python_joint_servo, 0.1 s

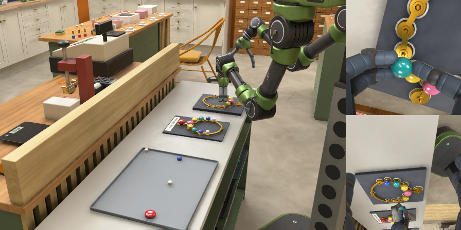R joints 9 42 77 35 -93 153, 700 -231 992, -14 22 -97, -84 -54 0, 126, tips 0 -75 146, 12 74 147, -12 74 147. L joints -17 15 101 14 -83 158, 564 49 872, -5 6 -100, 74 -67 -8, 15, tips 0 17 129, 12 -15 130, -12 -15 130. Torso joints 595. Base. Camera -712 1380 1608, 72 -57 -41, -62 -79 0
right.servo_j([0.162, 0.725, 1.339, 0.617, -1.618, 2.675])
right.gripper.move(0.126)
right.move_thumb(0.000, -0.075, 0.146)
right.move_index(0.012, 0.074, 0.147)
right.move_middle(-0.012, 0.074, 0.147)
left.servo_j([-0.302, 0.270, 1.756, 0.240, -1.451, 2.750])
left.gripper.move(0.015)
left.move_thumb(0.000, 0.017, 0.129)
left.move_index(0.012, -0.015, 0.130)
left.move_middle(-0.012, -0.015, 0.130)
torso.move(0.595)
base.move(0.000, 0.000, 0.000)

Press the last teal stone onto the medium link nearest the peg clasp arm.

left.servo_j([-0.301, 0.262, 1.745, 0.241, -1.432, 2.745])
left.gripper.move(0.000)
left.move_thumb(0.000, 0.015, 0.128)
left.move_index(0.012, -0.012, 0.129)
left.move_middle(-0.012, -0.013, 0.129)
